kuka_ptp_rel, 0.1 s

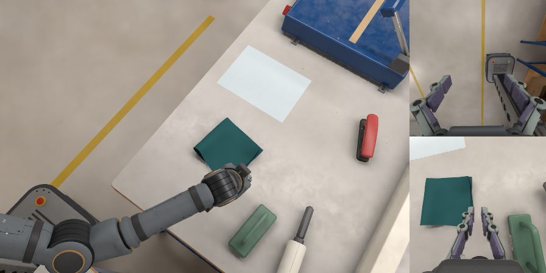R joints 31 54 54 57 -68 -17, 582 -640 79, 52 -5 -85, -21 -97 -8, 15. L joints -7 129 122 121 -64 27, 402 336 219, 0 0 -100, 0 -100 0, 106. Torso joints 730. Camera 279 -712 975, 34 23 -91, 59 -81 1

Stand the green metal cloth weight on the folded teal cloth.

R: PTP_REL {A1 0.06, A2 0.13, A3 -0.10, A4 0.11, A5 -0.11, A6 -0.13}
